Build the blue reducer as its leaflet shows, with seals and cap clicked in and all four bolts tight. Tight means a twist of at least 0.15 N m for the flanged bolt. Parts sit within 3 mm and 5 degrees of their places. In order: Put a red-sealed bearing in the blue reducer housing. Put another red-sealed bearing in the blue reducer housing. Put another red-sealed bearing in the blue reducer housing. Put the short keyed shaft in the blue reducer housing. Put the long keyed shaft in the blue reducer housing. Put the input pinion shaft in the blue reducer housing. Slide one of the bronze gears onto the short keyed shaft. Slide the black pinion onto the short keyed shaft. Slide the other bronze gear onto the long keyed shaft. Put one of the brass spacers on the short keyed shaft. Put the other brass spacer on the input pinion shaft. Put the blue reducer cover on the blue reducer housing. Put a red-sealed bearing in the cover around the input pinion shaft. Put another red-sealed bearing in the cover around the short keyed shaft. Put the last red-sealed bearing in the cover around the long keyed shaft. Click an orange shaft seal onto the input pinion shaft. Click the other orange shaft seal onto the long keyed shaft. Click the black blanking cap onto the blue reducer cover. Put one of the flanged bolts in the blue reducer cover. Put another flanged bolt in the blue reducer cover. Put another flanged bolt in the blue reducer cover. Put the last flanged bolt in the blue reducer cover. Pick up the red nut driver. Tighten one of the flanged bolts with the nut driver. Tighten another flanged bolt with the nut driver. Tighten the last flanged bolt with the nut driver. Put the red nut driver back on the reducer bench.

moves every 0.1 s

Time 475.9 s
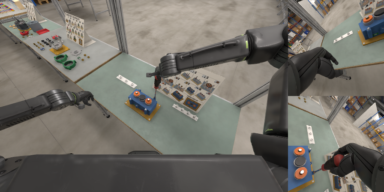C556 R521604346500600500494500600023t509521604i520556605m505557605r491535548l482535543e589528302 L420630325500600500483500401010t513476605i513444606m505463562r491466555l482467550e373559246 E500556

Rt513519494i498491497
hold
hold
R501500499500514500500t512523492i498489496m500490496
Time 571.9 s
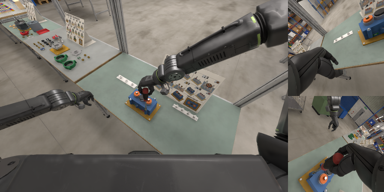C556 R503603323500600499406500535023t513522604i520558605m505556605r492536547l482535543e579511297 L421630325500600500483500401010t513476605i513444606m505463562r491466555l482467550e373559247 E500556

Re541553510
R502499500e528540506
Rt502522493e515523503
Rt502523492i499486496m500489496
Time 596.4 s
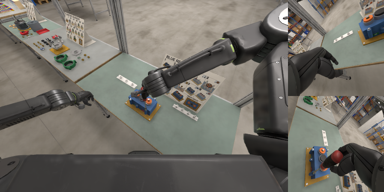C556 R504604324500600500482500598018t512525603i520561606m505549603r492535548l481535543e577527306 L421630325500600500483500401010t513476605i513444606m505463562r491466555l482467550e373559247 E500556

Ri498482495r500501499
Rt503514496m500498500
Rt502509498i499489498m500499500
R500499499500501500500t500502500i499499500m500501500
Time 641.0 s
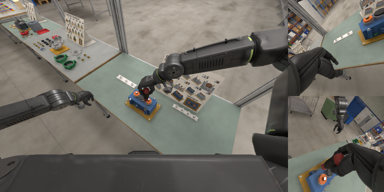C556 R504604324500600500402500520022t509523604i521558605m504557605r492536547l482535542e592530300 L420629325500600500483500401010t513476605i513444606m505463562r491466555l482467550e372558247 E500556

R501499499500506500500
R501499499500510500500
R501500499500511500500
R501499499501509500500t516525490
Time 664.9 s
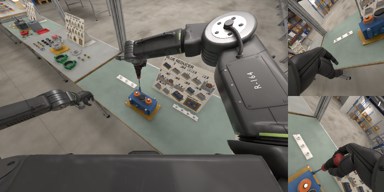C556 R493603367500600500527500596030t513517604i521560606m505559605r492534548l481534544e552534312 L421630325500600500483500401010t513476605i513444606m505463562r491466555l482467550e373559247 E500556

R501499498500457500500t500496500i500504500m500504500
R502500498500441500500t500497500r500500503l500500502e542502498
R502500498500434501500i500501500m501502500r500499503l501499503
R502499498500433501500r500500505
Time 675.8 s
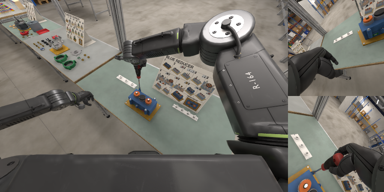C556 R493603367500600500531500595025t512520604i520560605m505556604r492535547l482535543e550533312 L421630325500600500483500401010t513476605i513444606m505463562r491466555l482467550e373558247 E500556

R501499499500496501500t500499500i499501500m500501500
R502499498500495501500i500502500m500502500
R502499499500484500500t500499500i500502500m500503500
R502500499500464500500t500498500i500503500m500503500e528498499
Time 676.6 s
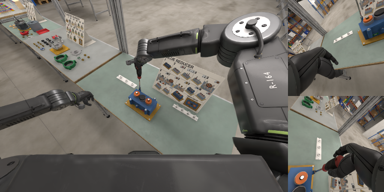C556 R493603367501600498461502592037t512514604i520565606m505563605r492534551l482533547e565534311 L421630325500600500483500401010t513476605i513444606m505463562r491466555l482467550e373558247 E500556

R501498500501435502500m500501500r500499503
R501498501501436502500r500500502l500500501
R501499500501435502500r500500502l500500501
R502499500500433502500l500500501
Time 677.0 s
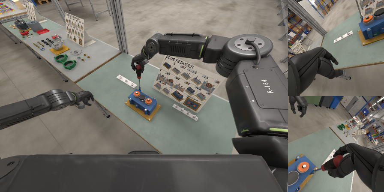C556 R493603367502600500410502543037t512514604i520564606m505564605r492533554l482533548e570547312 L420629325500600500483500401010t513476605i513444606m505463562r491466555l482467550e373558247 E500556

R501499498500437503500t501504500i500495500m500497500l500500502
R500499497500453503500t501505500i500494500m500496500
R500500496500472503500t500505500i500494500m500496500
R501500497500486501500t500504500i500494500m500496500
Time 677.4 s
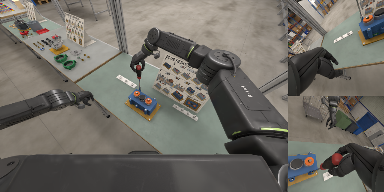C556 R493603367500600500401500487029t513518604i520559606m505560605r492533555l482533550e561556314 L420630325500600500483500401010t513476605i513444606m505463562r491466555l482467550e373558246 E500556

R502499498500499500500t500504500m500496500e496497500
R502500499500524499500t500499500i500499499m500496500e519490499
R502500499500547499500t501507498i499495498m500498499
R502500498500561500500t502518495i499490497m500495498r500500498l501500498e538466494
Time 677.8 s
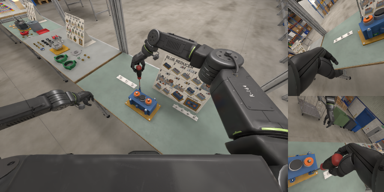C556 R493604368502600500400502505025t512519604i520557605m505556605r492533555l482533550e565554313 L421630325500600500483500401010t513476605i513444606m505463562r491466555l482467550e373559247 E500556

R501499497501564502500t503527491i498486496m500491496
R501499496501564503500i498485496r500500497
R501499496500562502500i497483495m500492497l501500498e493457495
R500499497500564502500t505524492r500500498e480469498
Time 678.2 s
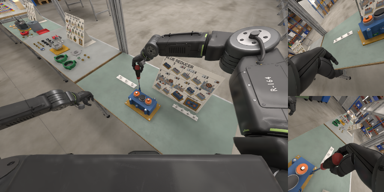C556 R492603367501600500422501563021t511522604i521558606m505554604r492533553l482533548e569539311 L420630325500600500483500401010t513476605i513444606m505463562r491466555l482467550e372558247 E500556

R500499499501567501500r500500498l500500498
R501499500502572500500t505522492m500493497r500500498l500500498
R501499500502574500500t505520493i498486496m500495498r500500498e446493502
R501498500502562500500t504518494r500500498l500501498e448495500
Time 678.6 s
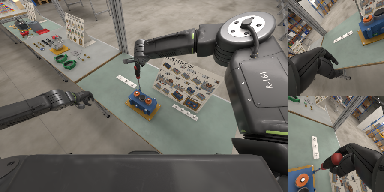C556 R493603367499600498497502600021t512522604i521558606m505553604r492533550l482533545e558533312 L420630325500600500483500401010t513476605i513444606m505463562r491466555l482467550e373559247 E500556

R500498499502540499500t504517495i498487497m500496499r500501498
Rt504516496m500497499
Rt504515496l500501499
R502499498t503508498i498490497m501500500r499501499
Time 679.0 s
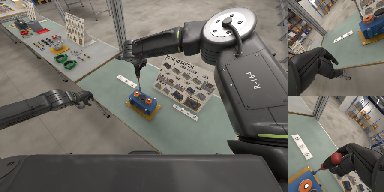C556 R493603367500600500531500595021t513522604i521558606m505553604r492534548l482534544e550532311 L421630325500600500483500401010t513476605i513444606m505463562r491466555l482467550e373558247 E500556

R502499498t503507498i498491497m500501500
Rt502505499i498493498
R501499498500498500500t500503500i500498500r501500500
R501499499500496500500t500501500i500501500
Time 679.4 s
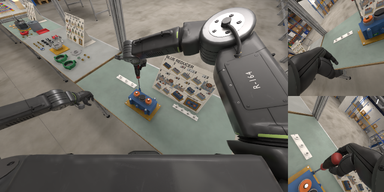C556 R493603367500600500532500595023t513521604i520558606m505554604r491535547l482535543e549532311 L421629325500600500483500401010t513476605i513444606m505463562r491466555l482467550e373558247 E500556

R501499499500494500500t500500499i500501500m500501500
R502500499500491500500t500499500i500502500m500502500
R501500498500474500500t500498500i500502500m500503500e524507502
R502500498500455500500t500495500i500506499m500506500r500499501l500500501
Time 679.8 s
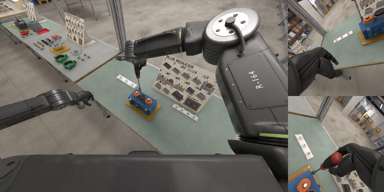C556 R493603367500600500520500598027t513519604i521561606m505556604r492535548l482535543e553532312 L421629325500600500483500401010t513476605i513444606m505463562r491466555l482467550e373558247 E500556

R502499499500440501500t500495500m500507501r500498503
R502499499500434501500i499502500r499499505l500499504
R502499499500434501500l500499503
R502498499501435502500m500502500
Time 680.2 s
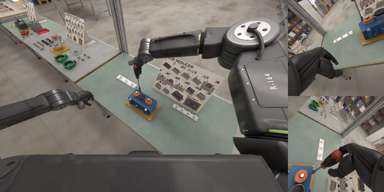C556 R492603367501600499453502588037t513515604i520565606m505563605r492533552l482534547e567537312 L421629325500600500483500401010t513476605i513444606m505463562r491466555l482467550e372558247 E500556

R501498500501436502500r500500502l501499502
R501498501501435502500l501499502
R501498501501434502500r500500502l500499502e484544506
R501499499500432503500t500501500i500497499r500501502l500500502
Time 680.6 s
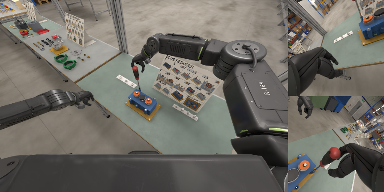C556 R493603367503600500406502535038t513514604i520565606m505564605r492533554l482532549e570550313 L420629325500600500483500401010t513476605i513444606m505463562r491466555l482467550e373558247 E500556

R500499497500444503500t500505500i500493499m500494500e460521505
R499500496500463503500i500494500m500490501
R500499497500480502500t500504500i500496500m500496500
R501498498500490501500t500503500i500496500m500496500
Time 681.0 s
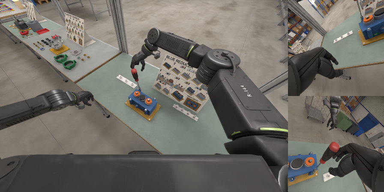C556 R493603367500600500401500485026t513519604i520558605m505557605r492534556l482533550e560555314 L421630325500600500483500401010t513476605i513444606m505463562r491466555l482467550e373558246 E500556

R502499499500511500500t500503500
R502500499500537499500t500503500e532486497
R502500499500556499500t500501500
R502499497500564501500t500508498i499496499m500496498r500500499l500500499
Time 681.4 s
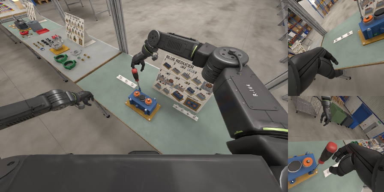C556 R493603368502600500401502513021t513522604i520555605m505555605r492534556l482533550e566552313 L421630325500600500483500401010t513476605i513444606m505463562r491466555l482467550e373558246 E500556

R501498496501564502500t500501500i500501500m501500500r500500499l500501500
R500498496501563502500t501508498i500496499m500496499r500500499l500500499
R500499497501562502500t500498501i501501501m500501501r500500501l500500501e483458496
R501499498501565502500t500504500i500498500m500498500r499500500l500499500e476478500
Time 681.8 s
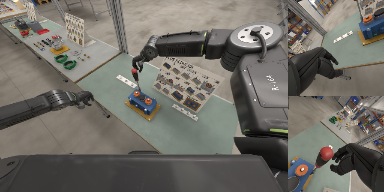C556 R493603367501600499434501575013t513527603i520553605m505552604r492534555l482533550e568536311 L420630325500600500483500401010t513476605i513444606m505463562r491466555l482467550e373558247 E500556

R501499499501570501500t499497502i500502501m500502501r500500501
R501498500502573501500
R501497500502571500500t500497500e447498502
R500497499502551499500m500501500
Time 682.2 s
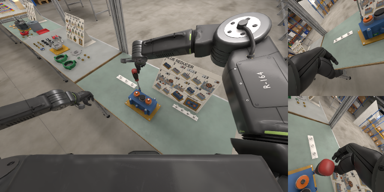C556 R493603367499600499507501600017t512525605i520554606m505554605r492534556l482532550e557534312 L420630325500600500483500401010t513476605i513444606m505463562r491466555l482467550e373559247 E500556

R500498498502529499500
hold
hold
hold
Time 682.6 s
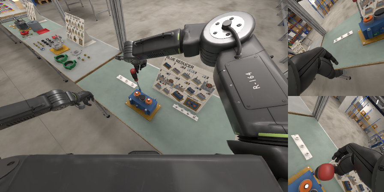C556 R493603367499600501531500595018t513524604i520554606m505555605r492534556l482532550e551534312 L421630325500600500483500401010t513476605i513444606m505463562r491466555l482467550e373559247 E500556

hold
hold
R500499498500501500500t500497501i500503500m500502500
Rt500492501i500508500m500508500
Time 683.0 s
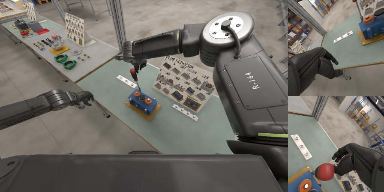C556 R493603367500600501532499595019t513524604i520555606m505555605r492534556l482532550e550534312 L421630325500600500483500401010t513476605i513444606m505463562r491466555l482467550e373559247 E500556

R502499499t500487500i500513500m500513500
R502497499500499500500t500484500i500516500m500516500
R502487499
R501475498t500491500
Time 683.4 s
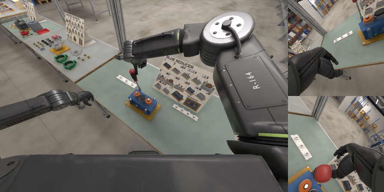C556 R493603367500600501532500595048t512510605i520570606m505570605r492534556l482532550e550533312 L421630325500600500483500401010t513476605i513444606m505463562r491466555l482467550e373559247 E500556

R500463498500496500500t501494499e504480494
R498458496500492500500t501497499
R491466488500489500500t501500500
R485480480500488500500t500502500
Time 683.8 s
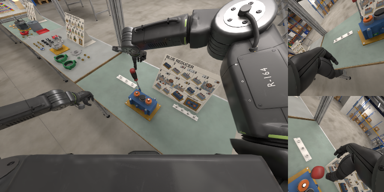C556 R492590366500600501525499597058t513503604i520574606m505573605r492534556l482532550e553527310 L421630325500600500483500401010t513476605i513444606m505463562r491466555l482467550e373558247 E500556

R482497478500488500500
R483510480499488500500
R488520487499489500500
R494526493500490500500
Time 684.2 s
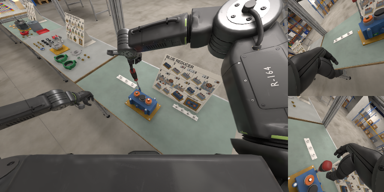C556 R486591360500600500512500599056t513505604i520574606m505573605r492534556l482532550e552526310 L421630325500600500483500401010t513476605i513444606m505463562r491466555l482467550e373558247 E500556

R500528497e499512504
R503527499
R504523500
R503519500
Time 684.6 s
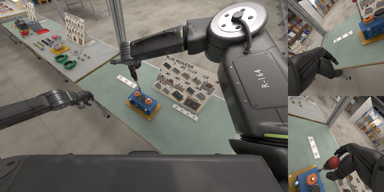C556 R486601360500600500506500600056t513505604i520574606m505573605r492534556l482532550e552530311 L421630325500600500483500401010t513476605i513444606m505463562r491466555l482467550e373559247 E500556

R502512500
hold
hold
Rt500504500i500499500m500497500
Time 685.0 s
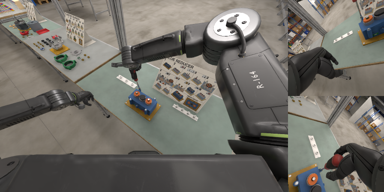C556 R486604360500600500506500600056t513505604i520574606m505573605r492534556l482532550e552532312 L421630325500600500483500401010t513476605i513444606m505463562r491466555l482467550e373559247 E500556

R502499499t500509500i500493500m500492500
Rt500513500i500489500m500488500
Rt500512500i500489500m500488500
Rt500510500i500488500m500489500
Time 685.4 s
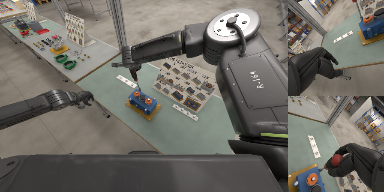C556 R486604360500600501506499600033t513517604i520563606m505562605r492534556l482532550e552532312 L421630325500600500483500401010t513476605i513444606m505463562r491466555l482467550e373559247 E500556

Rt500502500i500494500m500495500
Rt500499500i500498499m500499499
Rt500504499i500499499m500498499r500500499l500501500
Rt500510498i499496499m500496499r500500497l501501498
Rm500496499
